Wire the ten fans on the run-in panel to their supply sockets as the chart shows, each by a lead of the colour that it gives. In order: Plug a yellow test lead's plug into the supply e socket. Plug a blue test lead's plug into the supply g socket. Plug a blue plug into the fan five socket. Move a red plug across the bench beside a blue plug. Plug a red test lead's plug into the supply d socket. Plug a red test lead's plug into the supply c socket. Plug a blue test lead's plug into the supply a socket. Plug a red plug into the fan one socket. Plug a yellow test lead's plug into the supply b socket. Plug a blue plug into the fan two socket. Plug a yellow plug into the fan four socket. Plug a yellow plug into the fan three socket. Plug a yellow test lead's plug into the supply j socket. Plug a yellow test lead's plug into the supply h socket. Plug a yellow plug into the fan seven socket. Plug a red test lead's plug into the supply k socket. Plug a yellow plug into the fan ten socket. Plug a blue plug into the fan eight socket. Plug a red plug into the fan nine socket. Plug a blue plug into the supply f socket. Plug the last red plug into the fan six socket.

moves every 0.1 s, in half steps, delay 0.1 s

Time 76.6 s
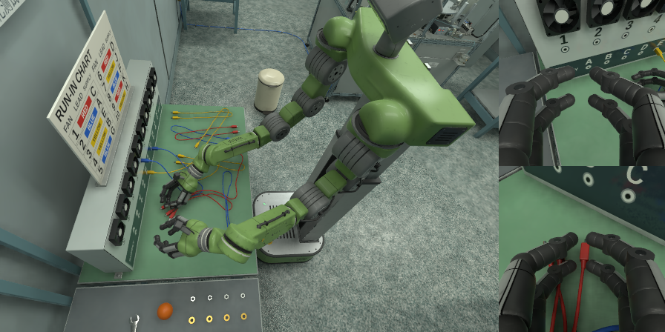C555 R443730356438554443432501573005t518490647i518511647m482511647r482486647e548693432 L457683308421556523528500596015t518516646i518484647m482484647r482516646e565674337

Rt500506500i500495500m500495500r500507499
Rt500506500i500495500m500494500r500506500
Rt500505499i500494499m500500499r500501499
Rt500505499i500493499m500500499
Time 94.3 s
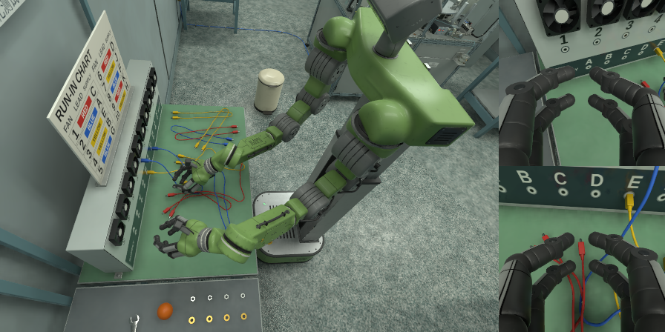C555 R452719368422561488484500599014t518485646i518515647m482516647r482484647e557691429 L457683308421556523528500596015t518516646i518484647m482484647r482516646e565674337

R490526499
R499508502
hold
hold
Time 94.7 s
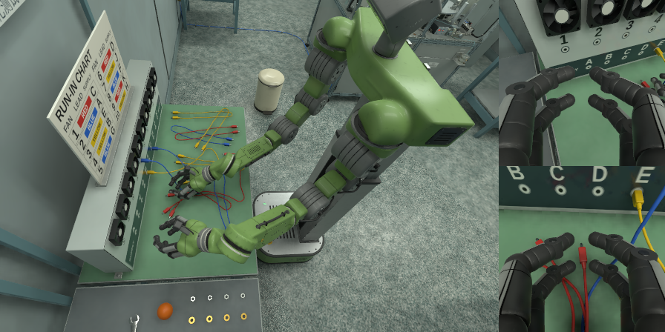C555 R450724368418556488485500599014t518485646i518515647m482516647r482484647e557693429 L457683308421556523528500596015t518516646i518484647m482484647r482516646e565674337

R498508506496492511500
R498520508496484520500
R494534506497486516500
R489536503498492508500
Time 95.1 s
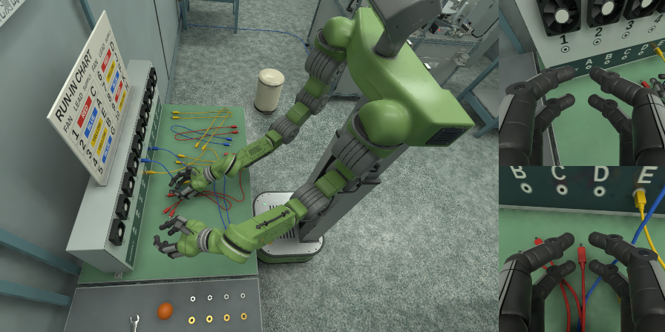C555 R449726368415549481478500598014t518485646i518515647m482516647r482484647e560697432 L457683308421556523528500596015t518516646i518484647m482484647r482516646e565674337

R490524499
hold
R502502501
Rt500502500i500497500m500497500r500503500
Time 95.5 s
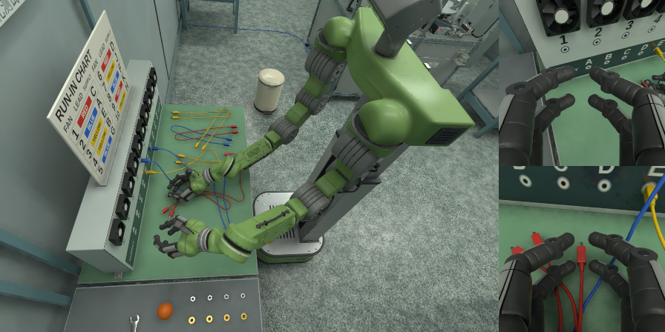C555 R447730368415548479476500597014t518485646i518515647m482516647r482484647e559697432 L457683308421556523528500596015t518516646i518484647m482484647r482516646e565674337

Rt500504500i500495500m500495500r500505500
Rt500504500i500495500m500494500
Rt500504500i500495500m500494499r500505500
Rt500504500i500495500m500493499r500505500
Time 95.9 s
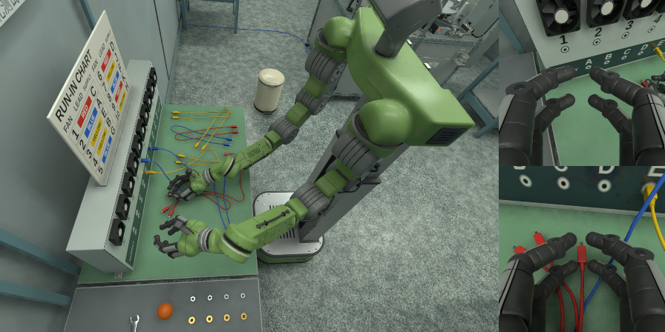C555 R447730368415547479476500597007t518488646i518512647m482514647r482488647e559697432 L457683308421556523528500596015t518516646i518484647m482484647r482516646e565674337

Rt500504500i500495500r500505500
Rt500504501i500495500m500494500r500506500
Rt500504500i500495499m500499499r500501499
Rt500505500i500494500r500500499
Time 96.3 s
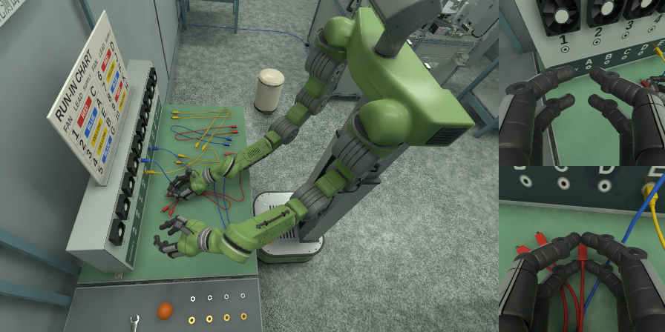C555 R447730368415547479476500597000t518492647i518507647m482510648r482491648e559697432 L457683308421556523528500596015t518516646i518484647m482484647r482516646e565674337

Rt500507499i500494499
Rt500505498i500494497m500493498r500507498
Rt500516492i500477487m500477490r500523490
Rt500527482i500462472m500462476r500538475
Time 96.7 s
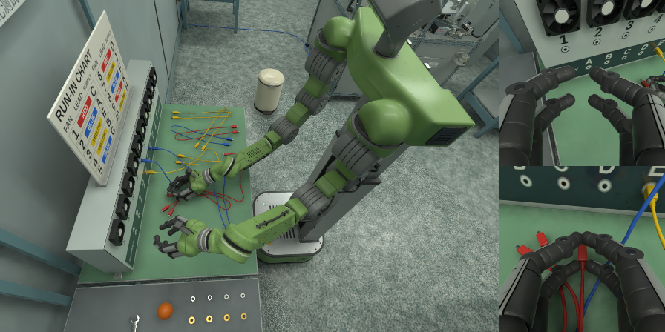C555 R447730368415547479476500597000t518495648i518506648m482510647r482491647e559697432 L457683308421556523528500596015t518516646i518484647m482484647r482516646e565674337

Rt500534474i500453459m500453463r500546462
Rt500533475
hold
R505486504i500453460
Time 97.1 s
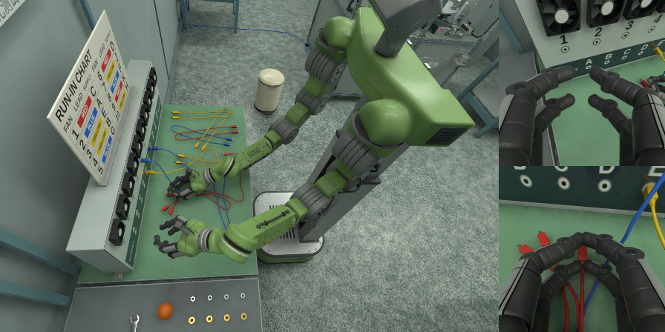C555 R447730368415547479476500597000t518497646i518506647m482508647r482493647e559697432 L457683308421556523528500596015t518516646i518484647m482484647r482516646e565674337

R511460506
R515444507502502501500
R513448511504504501500
R489466509514510502500
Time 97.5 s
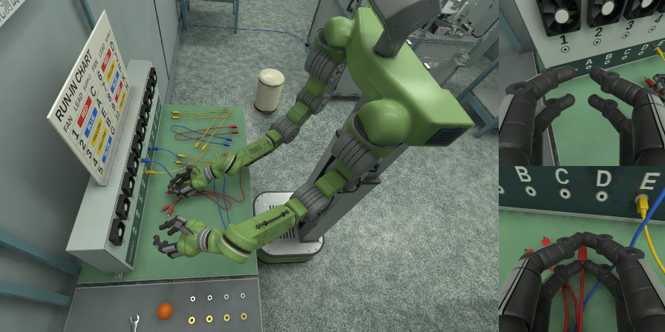C555 R449723369414548480477499597000t518497646i518506647m482508647r482493647e560696433 L457683308421556523528500596015t518516646i518484647m482484647r482516646e565674337

R451484503528518503500
R438496497532522504500
R453498497530522505500
R479498500520514504500
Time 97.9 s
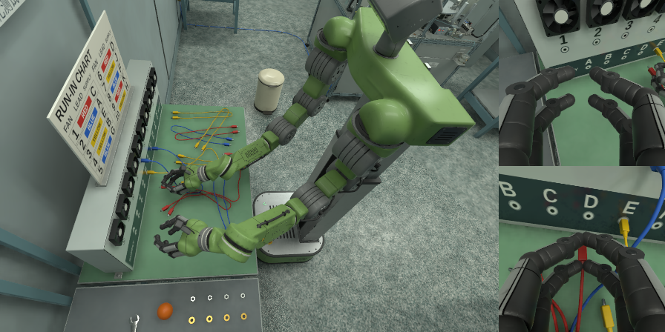C555 R439720370412548500489481598000t518497646i518506647m482508647r482493647e550690422 L457683308421556523528500596015t518516646i518484647m482484647r482516646e565674337

hold
R503496505502502501500
hold
hold
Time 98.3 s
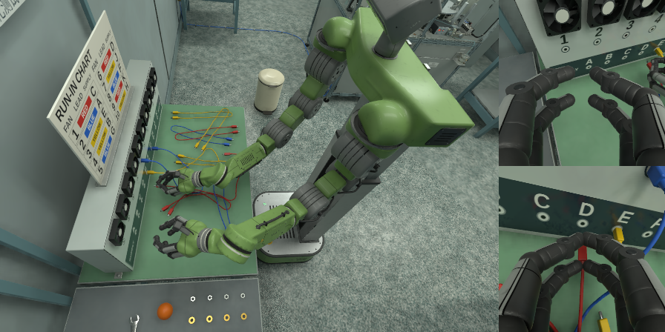C555 R438720370412546507494474596000t518497646i518506647m482508647r482493647e549689420 L457683308421556523528500596015t518516646i518484647m482484647r482516646e565674337

hold
hold
hold
hold
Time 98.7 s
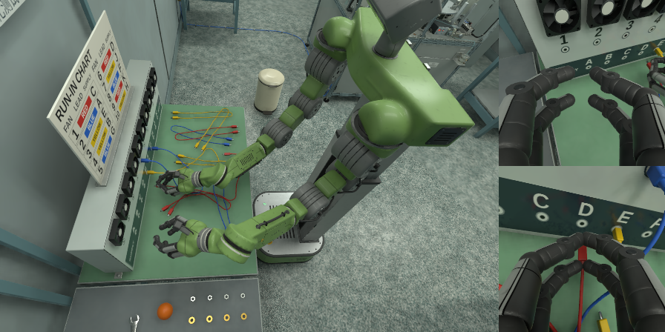C555 R437720370412546507494474596000t518497646i518506647m482508647r482493647e549689420 L457683308421556523528500596015t518516646i518484647m482484647r482516646e565674337

hold
hold
hold
R485500500501500498500
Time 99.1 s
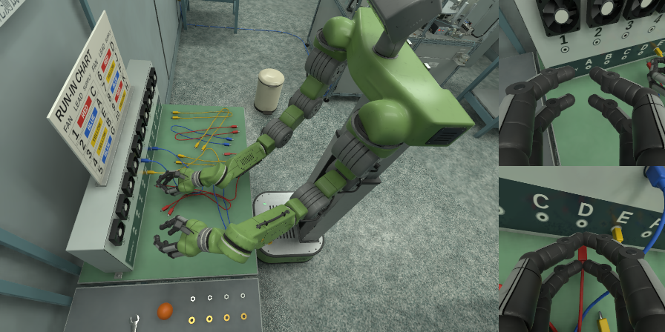C555 R438720370412546507494474596000t518497646i518506647m482508647r482493647e549689420 L457683308421556523528500596015t518516646i518484647m482484647r482516646e565674337

R471498499500502494500
R465496499500502494500
R468498500500500494500
R477498501
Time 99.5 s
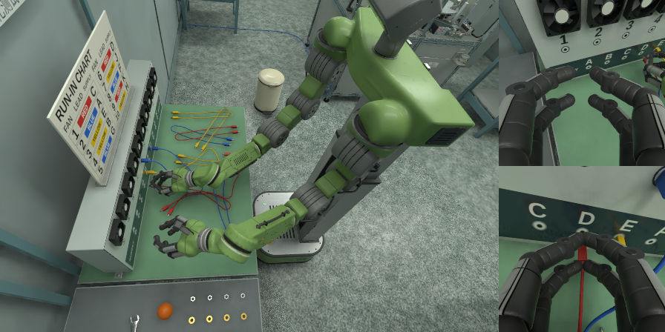C555 R431720369414550508494474596000t518497646i518506647m482508647r482493647e542684416 L457683308421556523528500596015t518516646i518484647m482484647r482516646e565674337

R487496502
R491498501
R491498501
hold
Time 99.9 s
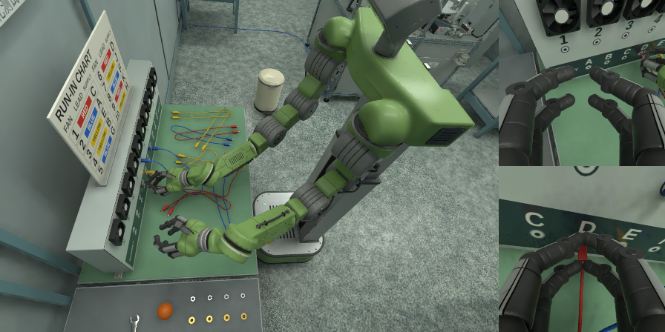C555 R428720369414550508494474596000t518497646i518506647m482508647r482493647e540683415 L457683308421556523528500596015t518516646i518484647m482484647r482516646e565674337

R496498501
hold
hold
hold
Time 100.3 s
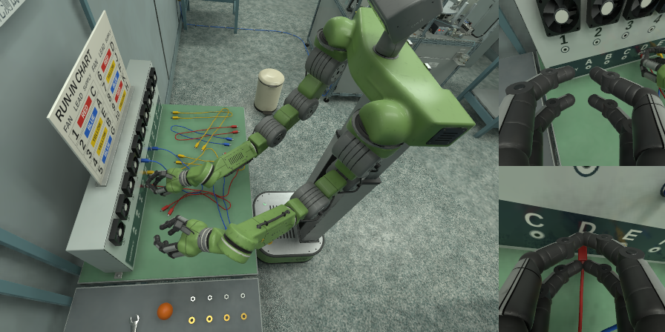C555 R428720369414551508494474596000t518497646i518506647m482508647r482493647e540682415 L457683308421556523528500596015t518516646i518484647m482484647r482516646e565674337

R496498501
R489498501
R481498500
R475496500
R473498500
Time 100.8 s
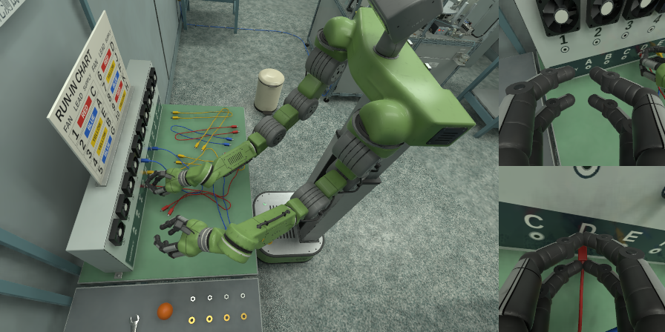C555 R427720369414551508494474596000t518497646i518506647m482508647r482493647e538681414 L457683308420556523528500596015t518516646i518484647m482484647r482516646e565674337

R477498501
R479500502
R489500501
R497500501
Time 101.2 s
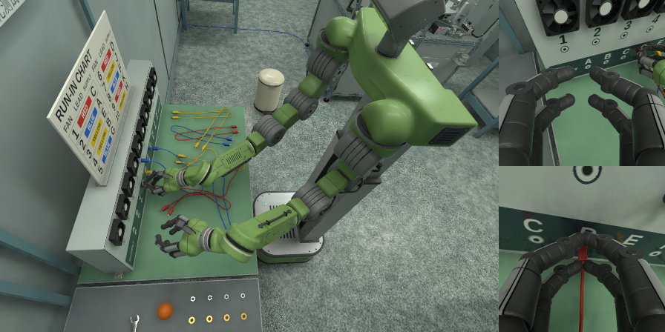C555 R426720369415551508494474596000t518497646i518506647m482508647r482493647e537680414 L458682308420556523528500596015t518516646i518484647m482484647r482516646e565674337

R501500503
R503500503
R502500501499500502500
R502500501
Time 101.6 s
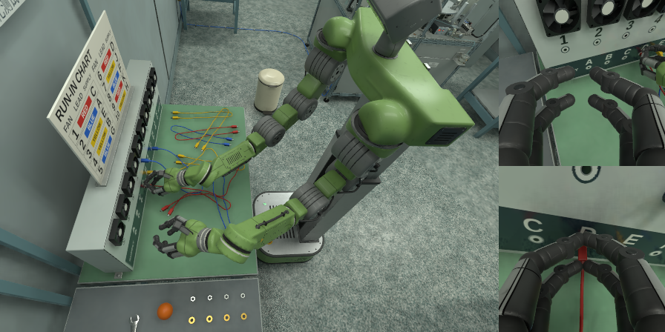C555 R426720369414551508494474596000t518497646i518506647m482508647r482493647e538681415 L456683308421556523528500596015t518516646i518484647m482484647r482516646e565674337

hold
hold
Rt500531477i500454461m500455464r500545463
Rt500522484i500464473m500464475r500535475
Rt500504495i500488491m500487492r500512492
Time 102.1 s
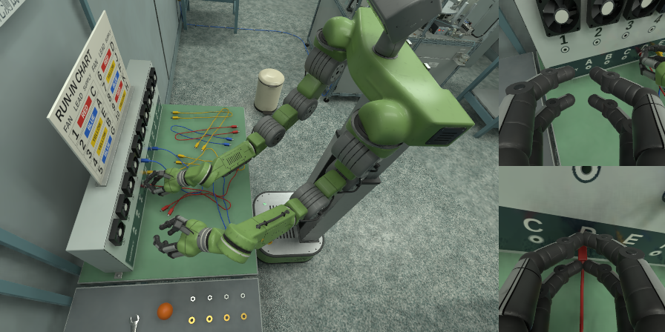C555 R426720369414551508494474596000t518497646i518506647m482508647r482493647e539682415 L457683308421556523528500596015t518516646i518484647m482484647r482516646e565674337

Rt500490500i500507498m500505499r500494499
Rt500489501i500510500m500508500r500491500
Rm500508501r500490501
Rm500506501r500493501
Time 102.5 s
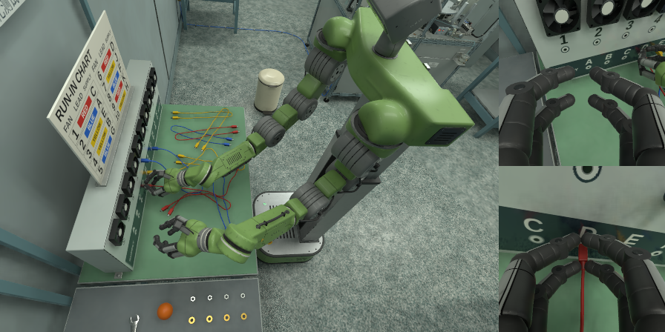C555 R426720369414551508494474596004t518489645i518509645m482512646r482490645e539682415 L457683308421556523528500596015t518516646i518484647m482484647r482516646e565674337

Ri500503501m500502501r500498501
R505494504
R527482502498500499500m500499500r500501500
R551466498494500500500
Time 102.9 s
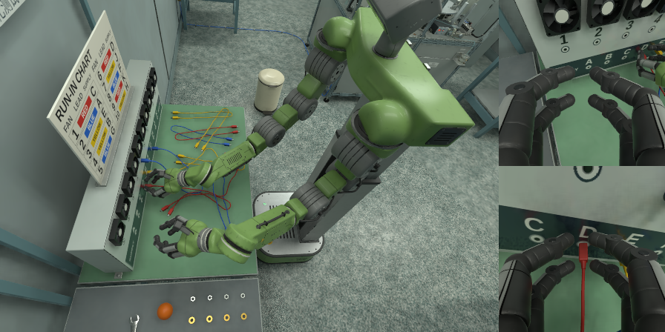C555 R427720369414551508494474596015t518484646i518515647m482517647r482484647e539682415 L457683308421556523528500596015t518516646i518484647m482484647r482516646e565674337

R566438483480500498500
R568418471468502496500
R558420468466502495500
R543438476475500494500
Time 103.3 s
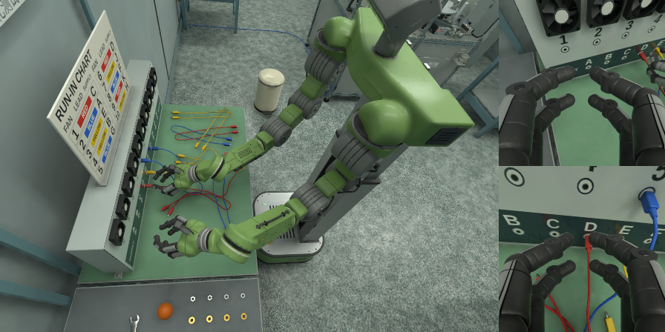C555 R441706364415553499494491599015t518484646i518515647m482516647r482484647e549684419 L457683308421556523528500596015t518516646i518484647m482484647r482516646e565674337

R523466486485500495500
R508486496
hold
hold
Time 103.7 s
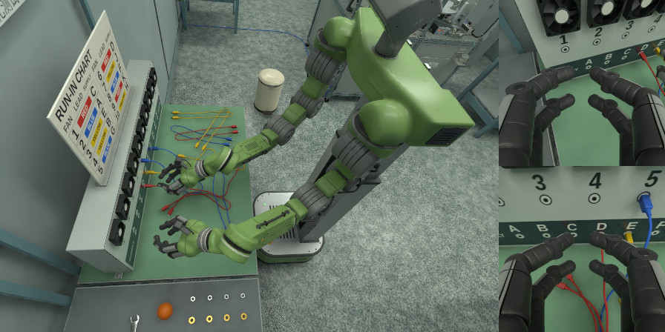C555 R445700361417555494493500600015t518484646i518515647m482516647r482484647e550684419 L457683308421556523528500596015t518516646i518484647m482484647r482516646e565674337

hold
hold
hold
hold
R501498503
